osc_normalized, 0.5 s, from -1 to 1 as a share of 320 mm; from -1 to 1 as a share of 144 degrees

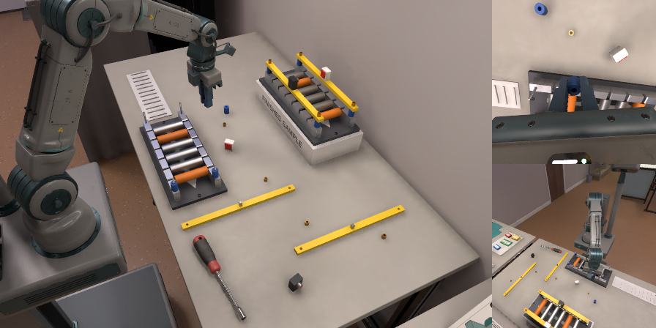R 521 216 130, 1 0 -100, 23 -97 0, 16. Base. Camera 234 -697 843, 29 63 -72, 91 -41 1

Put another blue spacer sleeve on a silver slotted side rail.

[-0.170, 0.215, 0.001, 0.000, 0.000, 0.000, 1.00, 0.000, 0.000, 0.000]
